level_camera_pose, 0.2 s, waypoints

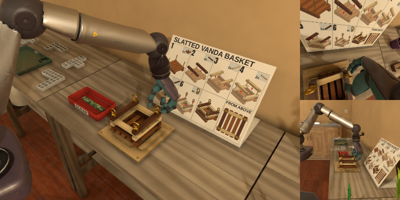R 21 552 677, -46 89 -8, 89 46 3, 37, tips 15 21 124, 24 73 125, 6 73 125, -10 40 66, -21 39 59. Base. Camera 672, 0 61 79, 100 1 0
R505638419454589492589546503037t500500500i500500500m500500500r500500500l500500500 B500500500

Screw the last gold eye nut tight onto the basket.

R505638419469589467570545556037
